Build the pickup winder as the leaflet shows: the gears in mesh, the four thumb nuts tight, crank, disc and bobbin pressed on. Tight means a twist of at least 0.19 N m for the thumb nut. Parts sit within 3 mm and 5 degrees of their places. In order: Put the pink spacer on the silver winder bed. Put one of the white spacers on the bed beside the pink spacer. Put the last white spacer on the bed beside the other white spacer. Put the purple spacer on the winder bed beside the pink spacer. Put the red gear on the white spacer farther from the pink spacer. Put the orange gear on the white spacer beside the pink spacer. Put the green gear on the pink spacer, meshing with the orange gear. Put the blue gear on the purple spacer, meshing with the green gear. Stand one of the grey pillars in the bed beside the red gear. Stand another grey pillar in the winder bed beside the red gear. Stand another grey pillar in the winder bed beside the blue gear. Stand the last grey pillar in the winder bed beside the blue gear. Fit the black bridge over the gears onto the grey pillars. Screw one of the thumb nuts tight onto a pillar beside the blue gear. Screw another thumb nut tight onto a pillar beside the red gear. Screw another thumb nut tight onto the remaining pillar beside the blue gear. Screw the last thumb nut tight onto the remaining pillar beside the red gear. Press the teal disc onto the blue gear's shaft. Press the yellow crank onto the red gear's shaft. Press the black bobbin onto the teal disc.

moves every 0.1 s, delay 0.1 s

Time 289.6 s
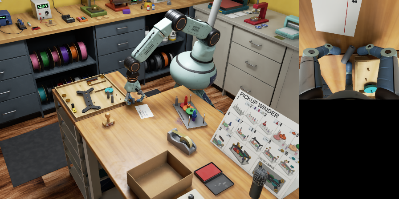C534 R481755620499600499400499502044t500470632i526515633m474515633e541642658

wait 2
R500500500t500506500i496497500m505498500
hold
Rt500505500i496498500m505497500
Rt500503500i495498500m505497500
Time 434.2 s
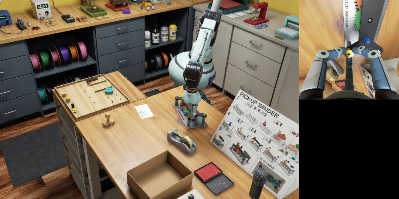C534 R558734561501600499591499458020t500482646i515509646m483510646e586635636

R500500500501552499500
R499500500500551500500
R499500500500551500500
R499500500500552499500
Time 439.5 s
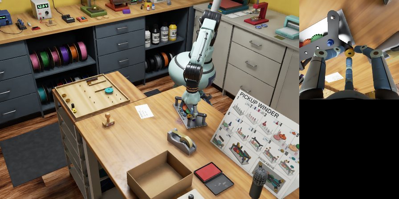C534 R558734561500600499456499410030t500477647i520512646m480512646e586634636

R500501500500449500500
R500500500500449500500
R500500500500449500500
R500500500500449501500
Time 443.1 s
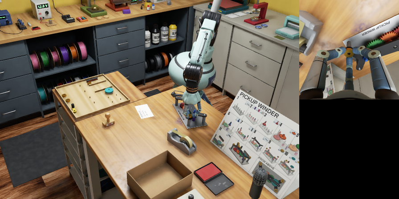C534 R558734561501600500569500573021t500482646i515509646m484510646e585635635

R500500501500545499500
R500500500500550499500
R500500500501549499500t500509496i491495495m510492494
R500499500501549500500t500510495i489494494m511491493
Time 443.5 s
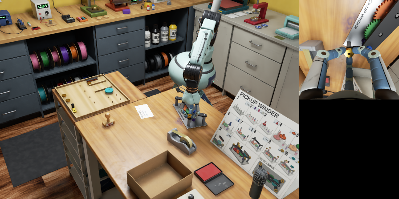C534 R558734561501600499600499506020t500482646i515509646m484510646e585635636

R500499500500550500500m512491493
R500499500500550499500
R499499500500550499500
R499499500500550499500
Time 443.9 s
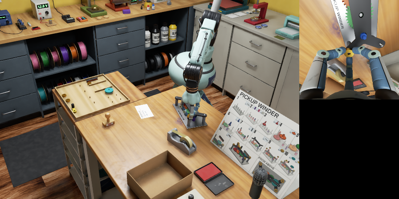C534 R558734561501600499583498445020t500482646i515509646m484510646e585635636

R500499500500550499500
R500500500500550499500
R500500500501550500500
R500500500501549500500
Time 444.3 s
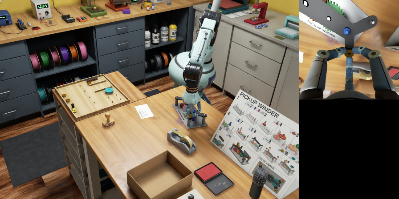C534 R558734561501600498523498403020t500482646i516509646m485510646e585634636

R500500500500550499500
R500499501500551499500
R499499501500550499500t500510496i488494494m510490494
R500499501500549500500
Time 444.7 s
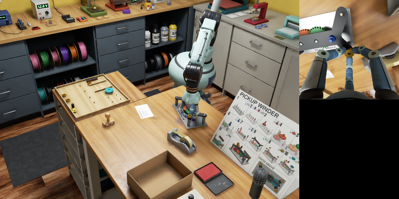C534 R558734561501600498451499413020t500482646i516509646m485510646e585635636

R500499501500549500500
R500499501500550499500
R500499501500549499500
R500499501501540499500
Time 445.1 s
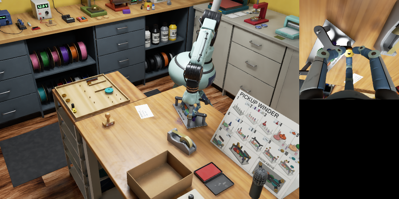C534 R558734561500600498403500477020t500482646i516509646m484509646e586634636

R500499501501529500500
R500499501500515500500
R500499501
hold
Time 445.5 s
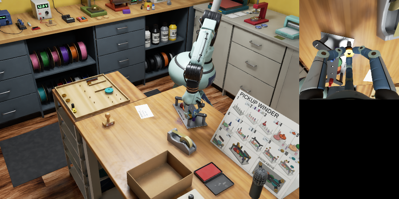C534 R558734561500600499400500505020t500482646i516509646m485509646e586635636

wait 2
R500499501500501500500
R500499501500509500500
R500499501500518500500
R500499501500530499500
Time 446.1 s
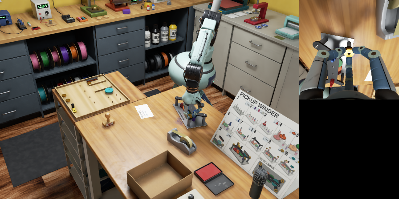C534 R558734561500600498401500510020t500482646i516509646m485509646e586634636

R500499501500539499500
R500499500500544499500
R500499500500544499500
R500500500501544499500
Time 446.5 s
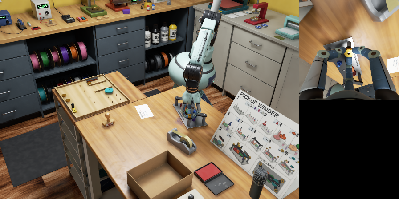C534 R558734561501600498420501559020t500482646i515509646m484509646e585635636

R500500500501544500500
R500499500500543500500
R500499500500542500500
R500499500500535499500
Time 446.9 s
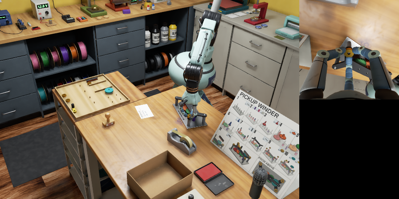C534 R558734561500600499473501596020t500482646i515509646m484509646e585635636

R500499500500526499500
R500499500500514500500t500509496i490496495m509493495
Rt500507497i493497497m507494496
Rm508494496
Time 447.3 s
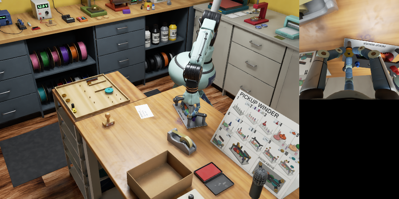C534 R558734561501600499512501599020t500482646i515509646m484509646e585635636

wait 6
Rt500504498i496498498m504497498
Rt500500501i499500500m501500500
Rt500498500i502501500m498501500
Rt500496500i503502500m497502500
Rt500497499
hold
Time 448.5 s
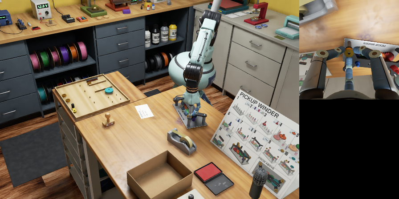C534 R558734561500600499512501599026t500478647i517511646m481511646e585635636

Rt500499500i502500500
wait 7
R499500500500489500500
R499500501500477500500
R500500501500464501500
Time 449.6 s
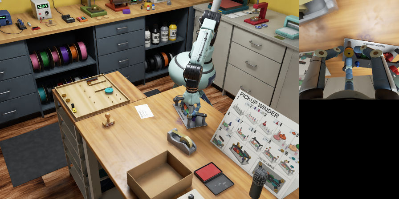C534 R558734561501600499506501600030t500477647i520511646m480511646e585635636

R501500500499455501500
R501500500499450500500
R500500501500449500500
R499500501500449501500
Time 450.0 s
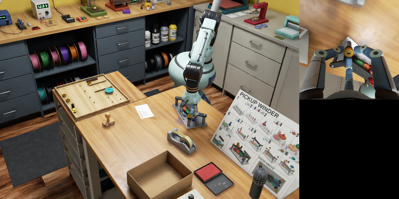C534 R558734561501600498446502584030t500477647i520511646m480511646e585634636

R500500500500449501500
R500500500500449501500
R500500500500449501500
R500500500499449500500
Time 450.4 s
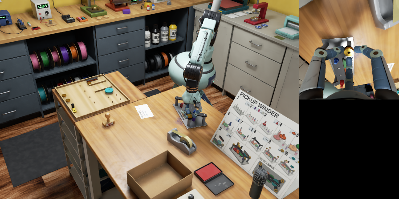C534 R558734562500600499401500514030t500477647i520511646m480511646e586634636

R500500500499449500500
R500500500500449501500
R500500500500449501500
R500501500500448501500
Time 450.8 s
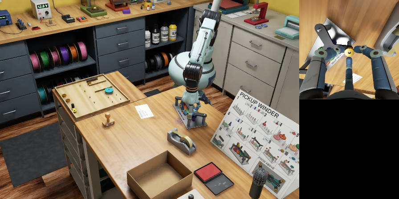C534 R558734561501600498419500441030t500477647i520511646m480511646e585634636

R500500500500449501500
R500500500500449501500
R500500500500449500500
R500500500500450500500
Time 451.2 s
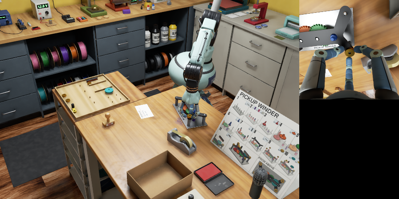C534 R558734561500600498474499403030t500477647i520511646m480511646e585634636

R500500499500450501500
R500500500499448501500
R500500500499448501500
R499500500500450501500
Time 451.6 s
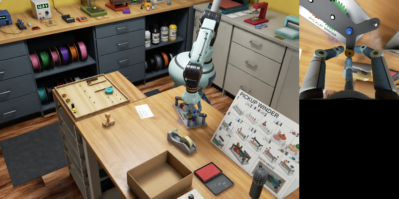C534 R558734561501600499548498412030t500477647i520511646m480511646e585634636

R500500500500449501500
R500500500500449501500
R500500500500449501500
R500500500500449501500
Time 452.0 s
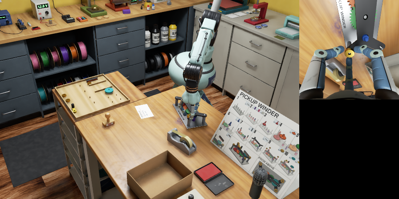C534 R558734561501600499595499470030t500477647i520511646m480511646e585634636

R501500500499449500500
R501500500499449500500
R500500500500451501500
R499500500500460501500
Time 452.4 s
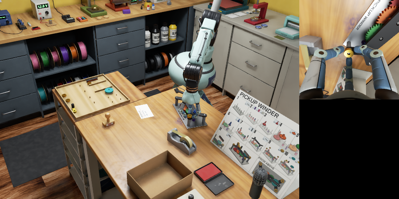C534 R558734561501600498585500553030t500477647i520511646m480511646e585635636

R500500500500471501500
R500500500500484500500
hold
hold
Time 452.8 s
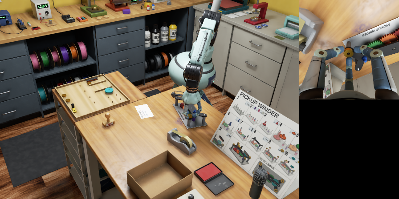C534 R558734561501600499560500580030t500477647i520511646m480511646e585635636

hold
Rt500505500i497498500m504498500
hold
Rt500505500m504498500
Rt500500499i497498501m499500500
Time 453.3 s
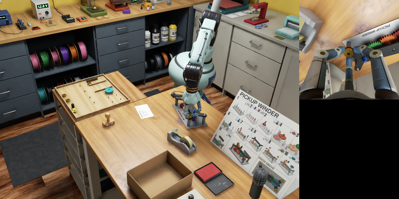C534 R558734561501600499561500580025t500480647i518510646m482510647e585635636

Rt500503499i499500500m502498499
Rt500507497i494497497m508495496
Rt500511496i490494494m513493494
Rt500508497i493496496m510494495
Rt500508497
R500500501500512500500
